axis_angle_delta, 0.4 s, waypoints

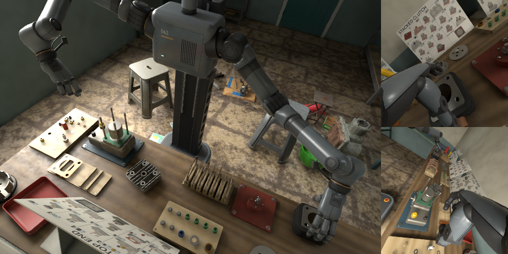R 492 -276 244, 0 1 -100, 32 95 0, 21, tips 17 20 108, 26 73 109, 6 44 75, -13 40 67. L 431 726 63, 0 0 -100, -100 -3 0, 96, tips 17 29 114, 31 -121 113, 6 -122 115, -20 -122 111. Base. Camera 946 400 832, -65 -24 -72, -43 90 9

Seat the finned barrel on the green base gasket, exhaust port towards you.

right position: 0.0 0.0 0.0; gripper: 2.2; thumb: 0.0 0.0 -0.1; index: 0.0 0.0 0.0; middle: 0.0 0.1 -0.1; ring: 0.0 0.0 -0.1
left position: 0.0 0.0 -2.1; rotation: -0.65 0.76 -0.07 0.1; thumb: 0.0 0.0 0.0; index: 0.0 0.0 0.0; middle: 0.0 0.0 0.0; ring: 0.0 -0.1 0.0
base: 0.0 0.0 0.0
